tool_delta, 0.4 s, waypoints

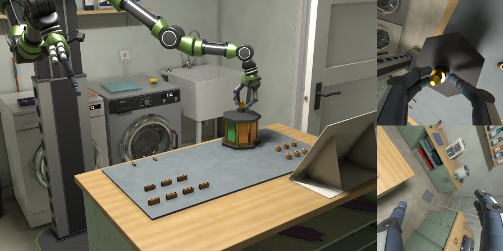R -333 225 1096, 40 59 -70, -6 -74 -67, 126, tips 0 -75 146, 12 74 147, -12 74 147. L 243 513 1809, -27 95 18, 79 32 -52, 32, tips 0 25 145, 12 -24 147, -12 -24 147. Base. Camera 1573, -1 32 95, 100 2 0

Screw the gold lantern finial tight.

R500500500500500500500i500500500m500500500 L499500499500500500486t500492500i500508500m500508500 B500500500
